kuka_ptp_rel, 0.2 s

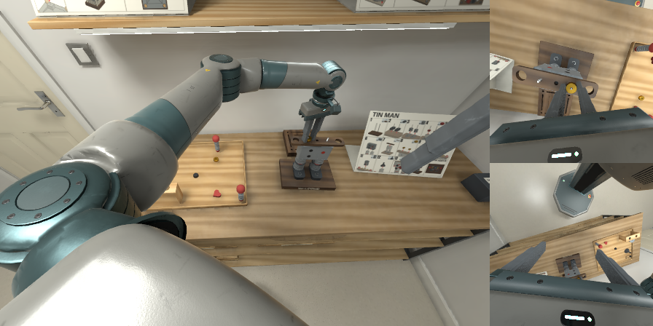R joints 104 36 -64 124 -59 99 -99, 410 -108 1360, -4 19 -98, -26 95 20, 128. L joints 83 24 -91 68 -94 84 -80, 739 177 1031, 0 0 -100, -83 56 0, 27. Torso joints 863. Base. Head 36 51. Camera 118 45 1582, 50 37 -78, 59 -81 0

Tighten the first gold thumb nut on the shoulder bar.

L: GRIP(41.9)
